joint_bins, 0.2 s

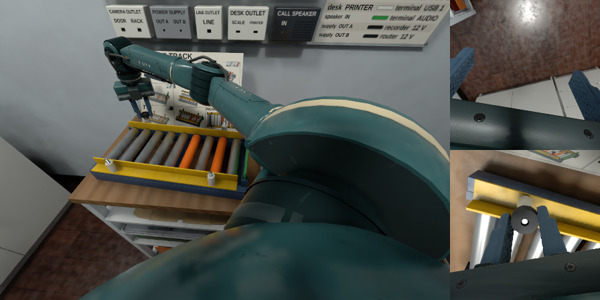R joints 85 30 -71 41 -105 97 44, 625 -342 109, 0 0 -100, -57 -82 0, 29. L joints -25 131 30 98 127 -84 25, 433 341 257, 0 0 -100, 0 100 0, 110. Torso joints 324. Base. Head -56 45. Camera 75 -67 455, 40 -58 -71, -83 -56 0

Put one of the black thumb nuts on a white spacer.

127 128 131 128 125 129 210 37 128 128 128 128 128 128 128 255 128 128 128 128 128 128
